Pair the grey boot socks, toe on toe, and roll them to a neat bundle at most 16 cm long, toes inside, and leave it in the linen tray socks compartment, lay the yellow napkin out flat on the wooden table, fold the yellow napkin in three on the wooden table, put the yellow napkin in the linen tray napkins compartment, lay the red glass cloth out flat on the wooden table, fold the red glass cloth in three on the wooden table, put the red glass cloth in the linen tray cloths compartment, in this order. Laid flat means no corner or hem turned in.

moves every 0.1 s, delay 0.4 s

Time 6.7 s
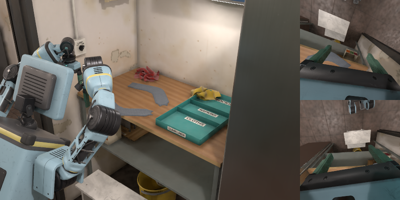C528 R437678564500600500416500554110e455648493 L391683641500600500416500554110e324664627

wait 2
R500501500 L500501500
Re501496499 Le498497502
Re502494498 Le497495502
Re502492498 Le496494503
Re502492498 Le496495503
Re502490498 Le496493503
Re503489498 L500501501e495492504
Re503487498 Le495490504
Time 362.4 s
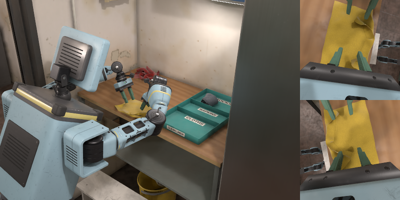C528 R488727658465588531566500575042e500695565 L465727678535588469434500425042e374694670

R505495485496500496500 L484495503504500505500
R503498489497500497503 L489497502503500503503
R502499495 L494499501501500502500
L498500501500500501495
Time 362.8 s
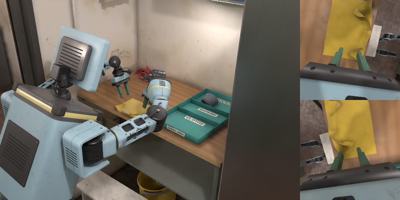C528 R492721650474594522566500575042e502689564 L457721680526594477434500425043e372688671

R500500500500500500495
hold
hold
hold
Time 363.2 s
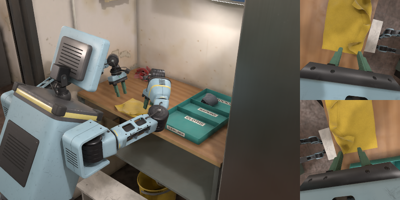C528 R493720647478596519567500575045e504687562 L453719681522596480434500425046e369687672

hold
L500501500501503500500
L500501499502507500503
L501502499502510501500
L501504498503513501495
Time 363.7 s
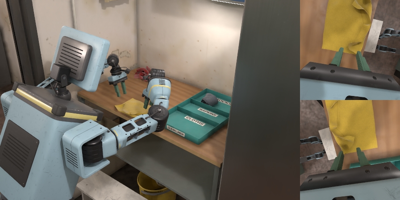C528 R493720646478596519567500575040e504687561 L453719681522596480434500425041e369686672

L501505497504516501500
L502505497505517501494
L502504498505517502500
L501505498505517502500
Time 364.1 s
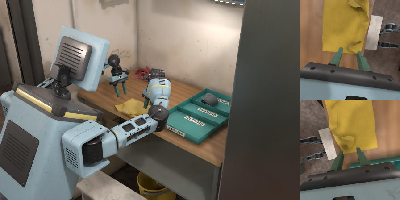C528 R493720647478596519567500575040e504687561 L454720681519596481426501433044e371686672

L501505498505518501500
L501505499505518501500
L501505498505517501500
L502505497504517502503
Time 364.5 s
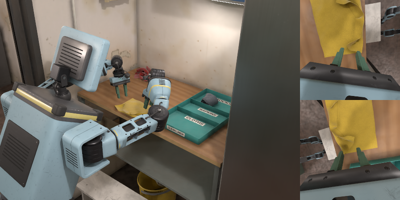C528 R493720647478596519567500575040e504687561 L454722680512598483411503454038e374686670

L501505498504517502500
L501504498505518501494
L501504498505518501500
L502505498505517501500
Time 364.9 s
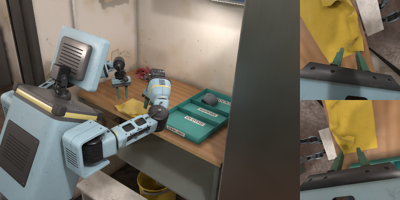C528 R493720647478596519566500575040e504687561 L455725679507599488402504480038e377686669

L502505498504516501500
L501504498504514501500
L501503499503511501500
L501503499502508501500
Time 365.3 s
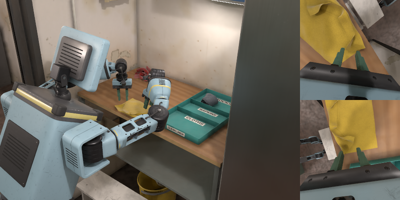C528 R493720647478596519566500575040e504687561 L455726678502600493400503504035e379686668

L500504499
L500506500
L500509500
L500511500
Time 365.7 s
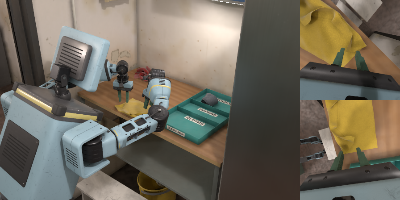C528 R493720647478596519566500575040e504687561 L456728677500600499404500527035e380686668

L500512500
L500512500
L500509500
L500506500
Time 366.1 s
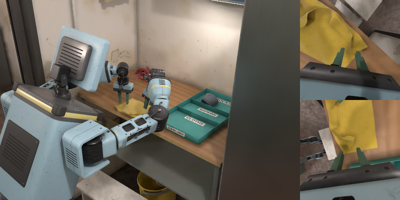C528 R493720647478596519566500575040e504687561 L456731677499600500404500528035e381687668

L500503500
hold
hold
L500500500500500500488
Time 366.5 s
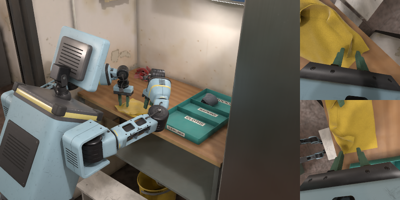C528 R493720647478596519567500575040e504687561 L456736677499600500404500528035e380689668

L500499500500500500477
L501499500
L501499500500500500492
L501499501500500500494
L501499501
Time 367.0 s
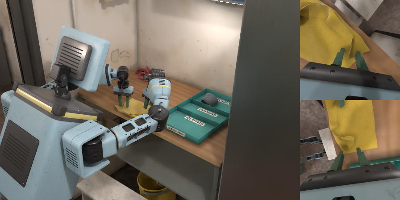C528 R493720647478596519567500575040e504687561 L456736677499600500404500528031e380690668

hold
hold
hold
R500501501500497499500 L500500500499498500500
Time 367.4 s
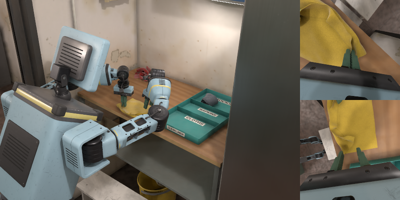C528 R493720647478596519566500575040e504687561 L456736677499600500404500528003e381689668

R499502502500493498503 L499499501499495500500
R498502503499490497500 L499499501498492499500
R497503503499487497500 L498499502497490499500
R497504504499485496496 L498499503496488499495
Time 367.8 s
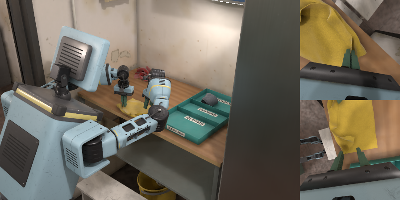C528 R493720647478596519566500575040e504687561 L456736677499600500404500528002e381689668

R497505504499483495495 L498498503495487499500
R497504504500483495500 L498498503495486500500
R497504504500483495500 L498498503496486500500
R497504504499483495500 L498498502496486499500
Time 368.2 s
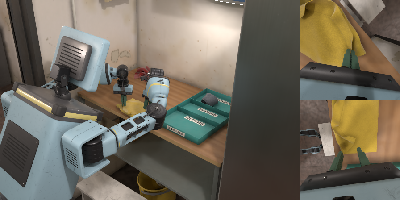C528 R492721648479597515552498585043e501686564 L456735678501600496401501515002e380690668

R496505505499482495500 L498498502496486499500e494498503
R497505505499483495500 L498498502495486499500
R497504505499483495503 L498498503495486499500
R497503504499483495500 L498498503496487499500
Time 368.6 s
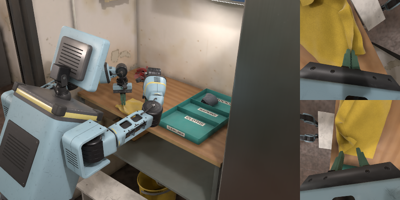C528 R491723650484598509528496596038e497685569 L455734679503599489400502494002e379690668

R497504504499483495495 L498499503496487500500
R497505504499483495500 L498498502495486500500
R497505504499483495500 L498498502495486499500
R497504505499484496500 L498498502496487499500
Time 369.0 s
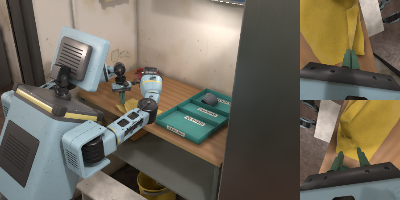C528 R489725652489599504502496600041e492684573 L454734680507598483404503473002e376690670

R497503504499486496500 L498499502497489499500
R497503503500489497500 L499499502498492499500
R499502502500492498500 L499500502498494500500
R500501501500496499500
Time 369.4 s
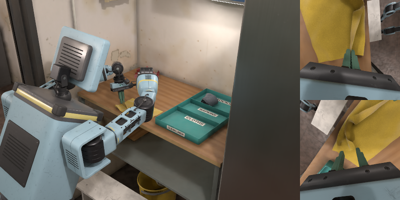C528 R488727653496600501476499597036e488684577 L453733681512597479411501454002e374691671

L500500500
L500499499500499500500
hold
hold
